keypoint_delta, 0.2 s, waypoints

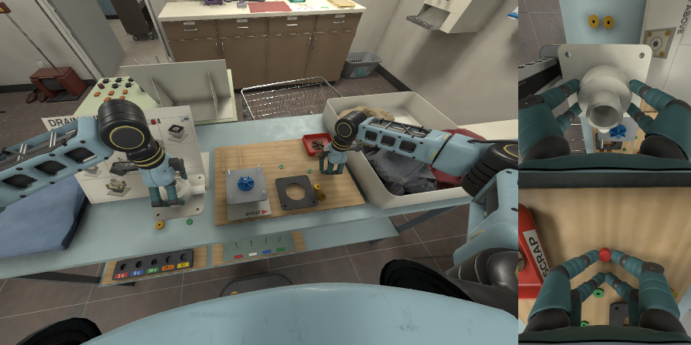R 270 554 408, 0 100 0, 15 0 -99, 13, tips 19 -14 131, 19 15 131, -19 6 130, -19 -6 130. L -226 412 233, 0 100 0, -15 0 99, 60, tips 19 38 124, 19 -38 125, -19 -38 124, -19 38 124. Base. Head -9 54. Camera 583, 0 82 58, 100 0 0

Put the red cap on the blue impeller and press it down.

R500493500502499488499499513t500505498i500492497m500494497r500506497 L500499500502501485498501515t499482496i501529491m501529492r501471491
